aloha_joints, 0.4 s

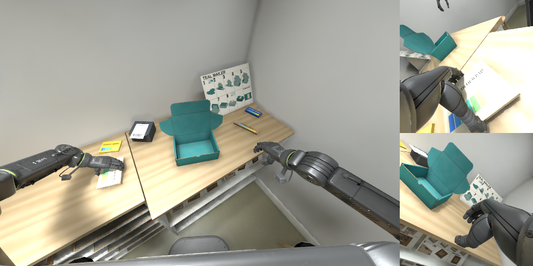R joints -26 67 8 140 36 -47 33, 410 -264 1042, 24 8 -97, 92 30 26, 39, tips 13 13 104, 18 66 106, 3 65 106, -11 66 102, -23 68 92. L joints 62 62 -100 56 -35 61 67, 457 428 878, 1 -3 -100, -18 98 -4, 81, tips 14 18 99, 18 -96 100, 3 -95 103, -10 -95 100, -24 -90 85. Torso joints 842. Base. Head -3 48. Camera 132 -3 1511, 67 -4 -74, -5 -100 0
[1.084, 1.088, -1.741, 0.981, -0.612, 1.071, 1.167, 1.00, 0.014, 0.018, 0.099, 0.018, -0.096, 0.100, 0.003, -0.095, 0.103, -0.010, -0.095, 0.100, -0.024, -0.090, 0.085, -0.454, 1.162, 0.137, 2.435, 0.624, -0.822, 0.582, 0.49, 0.013, 0.013, 0.104, 0.018, 0.066, 0.106, 0.003, 0.065, 0.106, -0.011, 0.066, 0.102, -0.023, 0.068, 0.092, 0.842, 0.000, 0.000, 0.000, -0.052, 0.837]

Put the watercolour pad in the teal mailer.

[1.137, 1.140, -1.744, 1.058, -0.649, 1.082, 1.223, 1.00, 0.011, 0.009, 0.102, 0.018, -0.087, 0.103, 0.003, -0.088, 0.105, -0.010, -0.090, 0.102, -0.024, -0.089, 0.086, -0.454, 1.161, 0.137, 2.435, 0.623, -0.821, 0.582, 0.49, 0.013, 0.013, 0.104, 0.018, 0.066, 0.106, 0.003, 0.065, 0.106, -0.011, 0.066, 0.102, -0.023, 0.068, 0.091, 0.842, 0.000, 0.000, 0.000, -0.055, 0.837]
